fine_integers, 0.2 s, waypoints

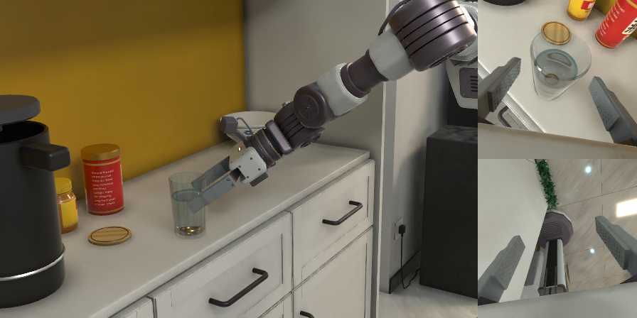R 542 -208 246, 0 0 -100, 0 -100 0, 104. L 416 635 77, 68 47 -56, 57 -82 0, 100. Camera -302 1515 484, 55 -78 -29, -82 -57 -3
54162,-20850,24603,31402,1,-23,10400,41559,63462,7675,-24352,-7561,-12954,9992

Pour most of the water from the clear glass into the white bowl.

54166,-20824,24594,31408,3,-13,10400,42945,64515,6461,-23639,-7375,-13935,8691
